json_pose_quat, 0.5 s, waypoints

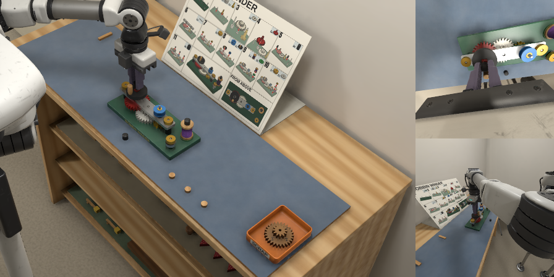R 646 50 114, 0 0 -100, 0 -100 0, 15. Base. Camera -184 -929 1235, 53 45 -72, 69 -72 5
{"arm": {"position": [0.646, 0.050, 0.114], "rotation": [0.001, 1.000, 0.000, 0.000], "gripper": 0.015}, "base": [0.000, 0.000, 0.000]}

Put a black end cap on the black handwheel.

{"arm": {"position": [0.646, 0.049, 0.107], "gripper": 0.008}}
